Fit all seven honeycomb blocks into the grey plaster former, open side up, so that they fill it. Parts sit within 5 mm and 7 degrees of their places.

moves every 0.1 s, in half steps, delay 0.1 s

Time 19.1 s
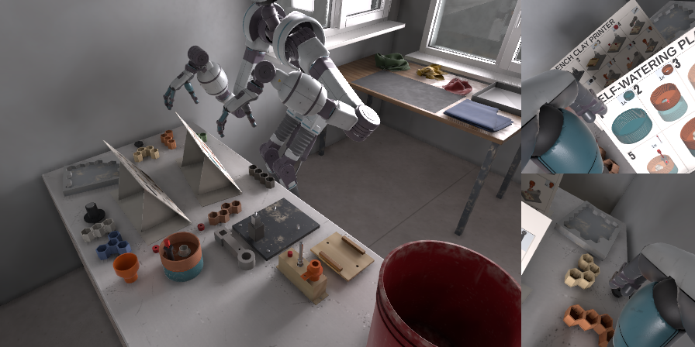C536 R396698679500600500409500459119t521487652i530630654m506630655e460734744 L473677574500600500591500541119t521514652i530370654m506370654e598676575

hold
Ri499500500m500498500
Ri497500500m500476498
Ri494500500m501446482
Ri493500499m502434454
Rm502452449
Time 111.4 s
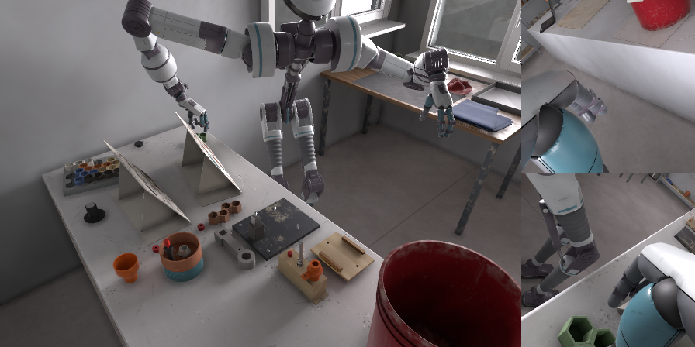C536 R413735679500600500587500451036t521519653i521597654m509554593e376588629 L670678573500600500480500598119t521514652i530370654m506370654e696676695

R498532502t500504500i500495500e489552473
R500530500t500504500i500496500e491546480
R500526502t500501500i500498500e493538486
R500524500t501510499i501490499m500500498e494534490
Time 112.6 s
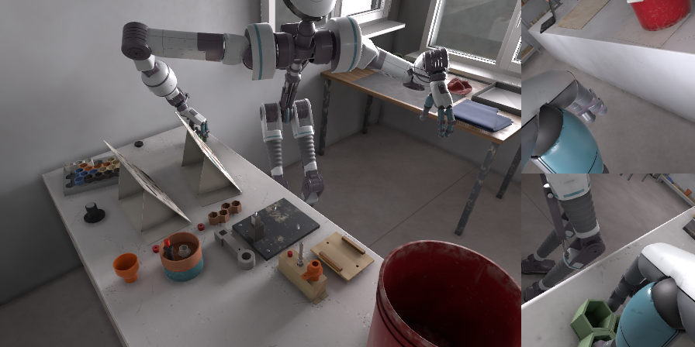C536 R412747679500600500587500451025t521526653i522590655m509554593e373604622 L670677573500600500480500598119t521514652i530370654m506370654e697676695

Rt500505500i501493500
Rt500509500i501491500
Rt500511500i501489500
Rt500501500i500496499
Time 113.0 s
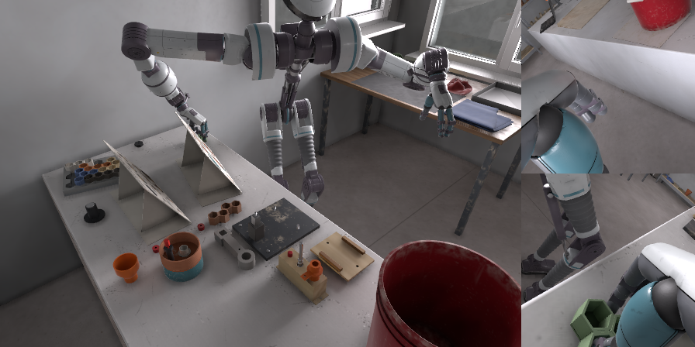C536 R412747679500600500587500451017t521532653i523584655m509554593e373604622 L670677573500600500480500598119t521514652i530370654m506370654e697676695

Rt501508498i502490497m500500497
Rt502516495i503482494m500499496
Rt502521494i503480494
R500498500t502523494i503479494m500500496
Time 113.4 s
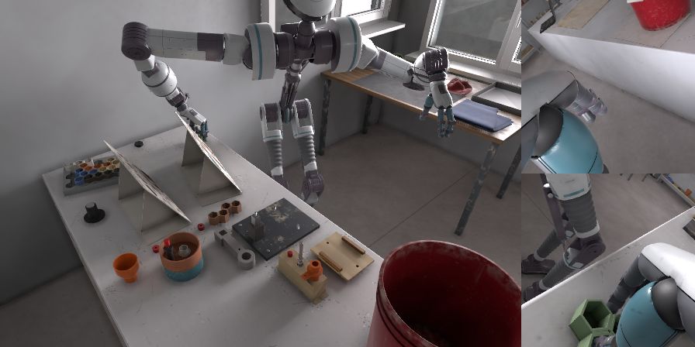C536 R412747679500600500587500451014t521533653i523581654m509553589e373604622 L670677573500600500480500598119t521514652i530370654m506370654e697676695

R500486500i503478494m500500496
R498470502t503523493i504478493m500500496
R498454502t503524493i504477492m500500496
R494444498500498500500i504476492m500500496
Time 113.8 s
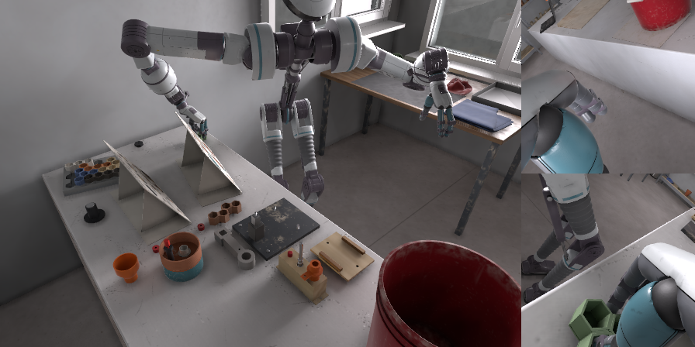C536 R412742679500600500587500451013t521533653i523581655m509554584e374599622 L670677573500600500480500598119t521514652i530370654m506370654e697676695

R475442485500490500500t503527492i504474491m500500496
R449448470500482500500m500500497
R426462458500474500500m500501498
R410474454500470498500m500501498
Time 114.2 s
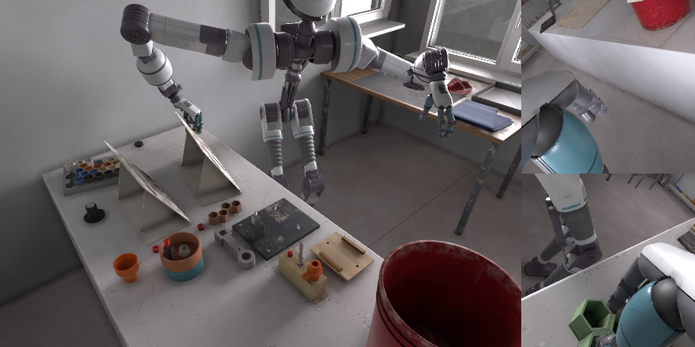C536 R403731674499600500592501462013t521533653i523580654m509554580e379584619 L670677573500600500480500598119t521514652i530370654m506370654e697676695

R408484453500468498500
R410488454500468500500
R408488453500468502500
R404488453500466502500
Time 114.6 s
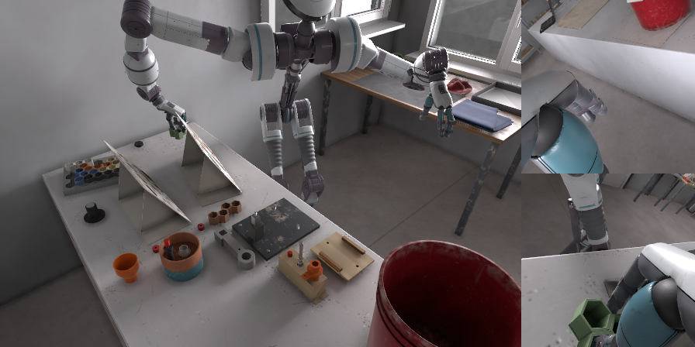C536 R384728664500600500599500484014t521533653i523580654m509555579e383578613 L670677573500600500480500598119t521514652i530370654m506370654e697676695

R402490451500466500500
R402494449500468500500
R404496451500468500500
R406496455500466502500
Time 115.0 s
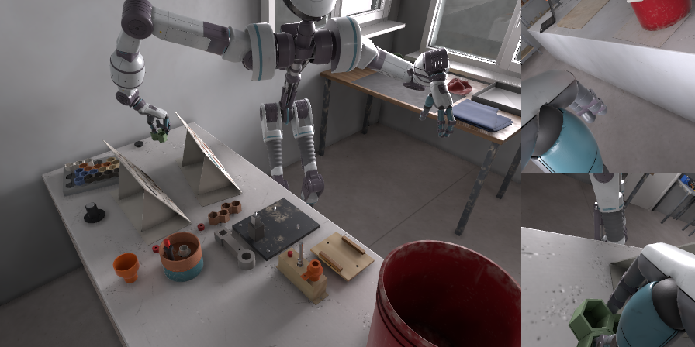C536 R363726654501600500600499509014t521534653i523580654m509555579e383579609 L670677572500600500480500598119t521514652i530370654m506370654e697676695

R406496457500466502500
R406496455500468502500
R406500451500468502500
R406504449498466502500
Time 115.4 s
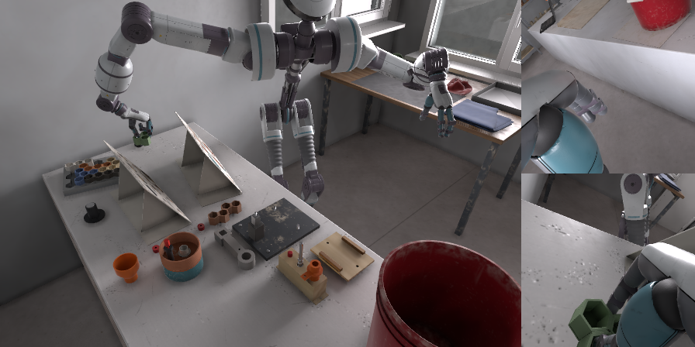C536 R344726644501600501595499532014t521534653i523580654m509555579e382584606 L670677573500600500480500598119t521514652i530370654m506370654e697676695

R406506449498466502500
R406504451500468502500
R406502451500468502500
R408502451500466502500
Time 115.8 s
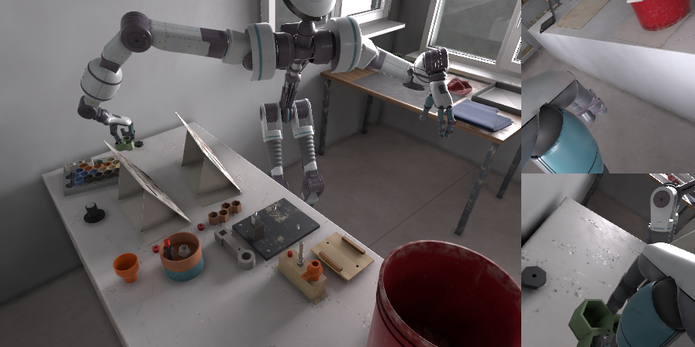C536 R321726632501600500582499557013t521534653i523580654m509555579e380593606 L670677573500600500480500598119t521514652i530370654m506370654e697676695

R408504451500466502500
R410508452500468502500
R416512454498470502500
R426516460498472502500
